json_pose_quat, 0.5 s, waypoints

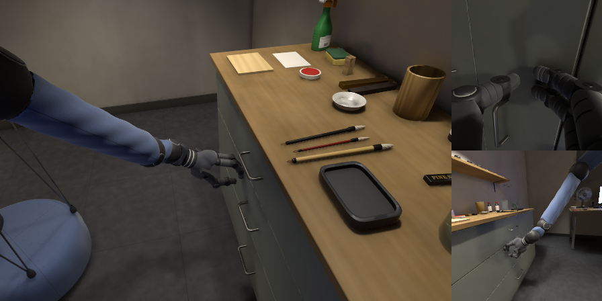R 938 -218 171, 81 0 -59, 59 0 81, 16, tips 0 -22 177, 15 17 177, -15 17 177. Camera 738 -970 890, 17 77 -61, 97 -23 -2
{"arm": {"position": [0.938, -0.218, 0.171], "rotation": [0.323, 0.629, 0.630, 0.320], "gripper": 0.016, "thumb": [0.000, -0.022, 0.177], "index": [0.015, 0.017, 0.177], "middle": [-0.015, 0.017, 0.177]}}

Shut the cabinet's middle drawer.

{"arm": {"position": [0.901, -0.218, 0.182], "rotation": [0.322, 0.630, 0.631, 0.319], "gripper": 0.064, "thumb": [0.000, -0.042, 0.177], "index": [0.015, 0.047, 0.178], "middle": [-0.015, 0.047, 0.178]}}
